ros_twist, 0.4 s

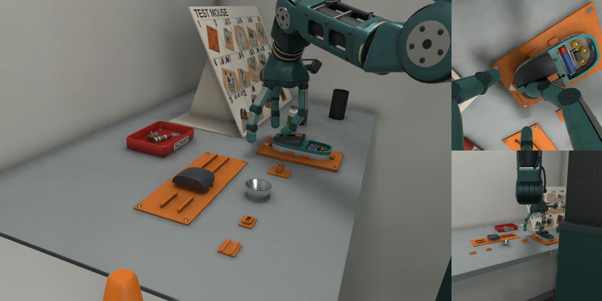R 219 -328 48, -7 3 -100, -5 100 3, 72, tips 0 -46 152, 7 4 151, -68 39 153. Base. Camera 408 441 307, -9 -92 -38, -99 7 8

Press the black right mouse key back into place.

twist: {linear: {x: 0.000, y: 0.000, z: 0.000}, angular: {x: 0.00, y: 0.00, z: 0.00}}
gripper: {position: 0.083}
thumb: {thumb_x: 0.000, thumb_y: 0.000, thumb_z: 0.000}
index: {index_x: 0.007, index_y: 0.005, index_z: 0.002}
middle: {middle_x: 0.000, middle_y: 0.000, middle_z: 0.000}
cmd_vel: {linear: {x: 0.000, y: 0.000}, angular: {z: 0.000}}
